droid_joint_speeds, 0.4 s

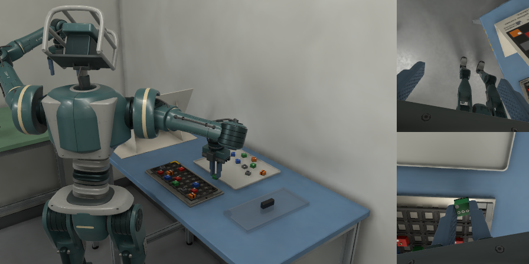R joints 94 117 -118 130 -108 72 50, 205 -453 67, 1 0 -100, -56 -83 -1, 20. L joints 121 43 -95 82 -69 109 -138, 479 250 408, 0 0 -100, 0 -100 0, 110. Torso joints 491. Base. Camera -1312 -495 910, 92 7 -40, 8 -100 0

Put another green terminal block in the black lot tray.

[-0.06, 0.06, -0.16, 0.27, -0.22, -0.06, 0.83, 0.85, 0.00, 0.00, 0.00, 0.00, 0.00, 0.00, 0.00, 0.00, 0.001, 0.000, 0.000, 0.000]
